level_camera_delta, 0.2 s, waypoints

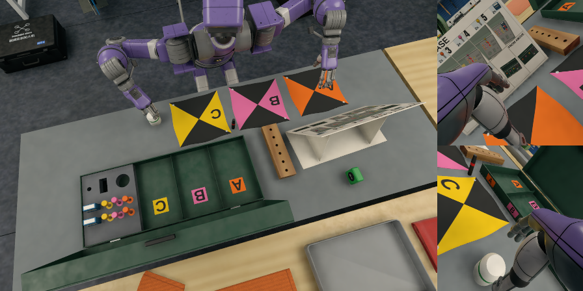R -327 909 544, 0 100 0, 71 0 -71, 78, tips 15 0 124, 24 93 126, 6 93 125, -10 40 66. L 424 871 687, 0 100 0, -9 0 100, 96, tips 15 12 123, 21 -106 124, 4 -106 125, -13 -107 122. Base. Camera 1022, -2 93 38, 100 2 0

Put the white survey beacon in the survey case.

R499522501t500501500i500500500r500501500
